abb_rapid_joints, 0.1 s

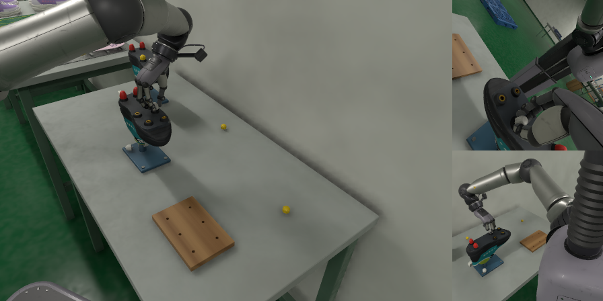R joints 123 48 35 80 139 99 34, 427 -286 186, -1 0 -100, -93 36 1, 9, tips 13 28 104, 20 48 106, 5 50 105, -9 36 47. Torso joints 777. Base. Camera -194 -743 619, 73 31 -61, 40 -92 2
MoveAbsJ [123.0,47.8,35.4,79.5,139.4,99.1,34.1], vmax, fine, tool0;
g_MoveTo 8.6;
Set_thumb [12.8,27.6,103.7];
Set_index [20.4,47.8,105.8];
Set_middle [4.5,49.9,105.2];
Set_ring [-8.7,35.6,47.3];
Set_torso [777.1];
Set_base [0.0,0.0,0.0];

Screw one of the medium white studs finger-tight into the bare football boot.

MoveAbsJ [127.4,58.2,34.0,83.2,146.7,87.0,61.6], vmax, fine, tool0;
g_MoveTo 0.0;
Set_thumb [14.2,41.7,98.6];
Set_index [17.9,38.3,101.5];
Set_middle [4.4,42.2,101.7];
Set_ring [-8.7,35.2,48.0];
Set_base [0.0,0.2,0.0];
